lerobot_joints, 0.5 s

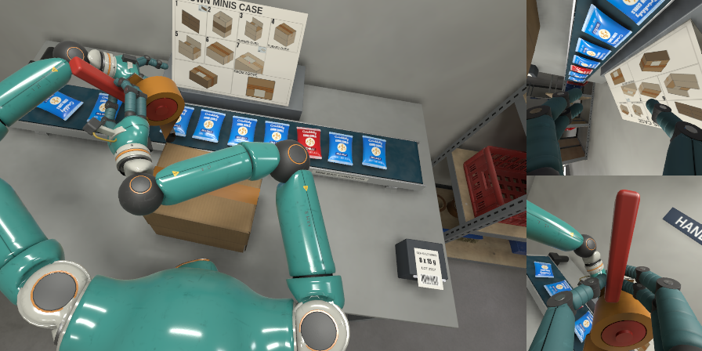R joints 123 16 -58 112 14 -98 128, 448 213 1239, 89 45 -2, 35 -66 66, 16, tips 0 -17 145, 12 18 146, -12 14 145. L joints 109 79 -80 81 -35 46 38, 658 192 1072, 40 -75 -53, 88 48 -1, 90, tips 0 54 146, 12 -53 147, -12 -53 147. Torso joints 416. Base. Camera 44 -63 1745, 47 -5 -88, 10 -99 11
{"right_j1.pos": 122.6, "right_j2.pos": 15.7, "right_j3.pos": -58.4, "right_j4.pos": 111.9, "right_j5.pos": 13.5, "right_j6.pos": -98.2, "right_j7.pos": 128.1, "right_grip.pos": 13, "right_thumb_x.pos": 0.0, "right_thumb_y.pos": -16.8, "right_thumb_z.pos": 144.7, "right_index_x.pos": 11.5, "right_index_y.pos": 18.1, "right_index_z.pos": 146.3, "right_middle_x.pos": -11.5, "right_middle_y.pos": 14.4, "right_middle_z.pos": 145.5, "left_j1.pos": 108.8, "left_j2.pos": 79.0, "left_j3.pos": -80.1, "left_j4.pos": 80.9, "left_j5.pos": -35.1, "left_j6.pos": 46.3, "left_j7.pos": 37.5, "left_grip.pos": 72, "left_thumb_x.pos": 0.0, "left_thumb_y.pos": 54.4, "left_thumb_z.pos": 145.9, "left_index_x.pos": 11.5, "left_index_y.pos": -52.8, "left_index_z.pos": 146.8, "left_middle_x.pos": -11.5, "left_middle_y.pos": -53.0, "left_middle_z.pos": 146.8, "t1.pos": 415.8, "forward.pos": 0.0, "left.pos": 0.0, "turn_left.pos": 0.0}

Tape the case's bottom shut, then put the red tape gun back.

{"right_j1.pos": 122.7, "right_j2.pos": 15.7, "right_j3.pos": -58.5, "right_j4.pos": 112.0, "right_j5.pos": 13.6, "right_j6.pos": -98.2, "right_j7.pos": 127.8, "right_grip.pos": 1, "right_thumb_x.pos": 0.0, "right_thumb_y.pos": 12.8, "right_thumb_z.pos": 128.6, "right_index_x.pos": 11.5, "right_index_y.pos": -10.6, "right_index_z.pos": 131.6, "right_middle_x.pos": -11.5, "right_middle_y.pos": -2.7, "right_middle_z.pos": 137.6, "left_j1.pos": 108.8, "left_j2.pos": 79.0, "left_j3.pos": -80.1, "left_j4.pos": 81.0, "left_j5.pos": -35.2, "left_j6.pos": 46.3, "left_j7.pos": 37.6, "left_grip.pos": 71, "left_thumb_x.pos": 0.0, "left_thumb_y.pos": 54.9, "left_thumb_z.pos": 146.1, "left_index_x.pos": 11.5, "left_index_y.pos": -52.4, "left_index_z.pos": 147.1, "left_middle_x.pos": -11.5, "left_middle_y.pos": -52.6, "left_middle_z.pos": 146.0, "t1.pos": 415.9, "forward.pos": 0.6, "left.pos": -1.5, "turn_left.pos": 0.3}
